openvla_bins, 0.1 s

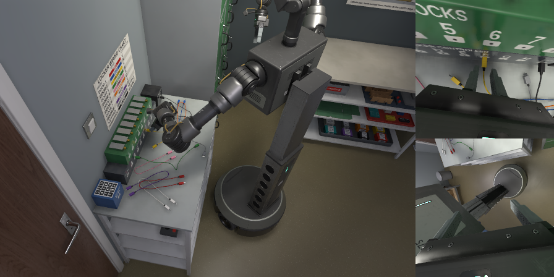R 270 -537 1579, -12 95 29, 1 -29 96, 110. L -318 -64 1670, -55 39 74, 30 -73 61, 26. Base. Camera 1348, 5 -63 -77

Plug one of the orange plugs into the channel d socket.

128 128 128 128 128 128 255 142 131 124 126 151 154 60 128 128 128
